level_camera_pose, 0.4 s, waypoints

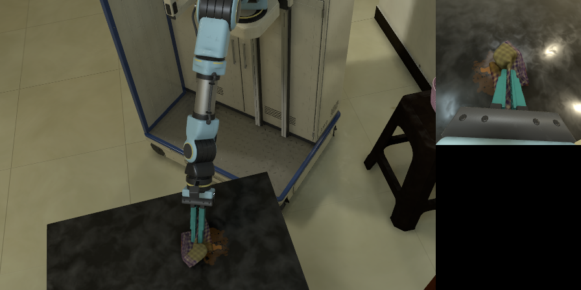R -175 1181 640, -11 76 -64, -98 0 17, 7. Camera 1950, -8 77 63, 99 10 0
R456795410489576436402500517007

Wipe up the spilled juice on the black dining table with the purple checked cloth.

R471797413488577437402499518006
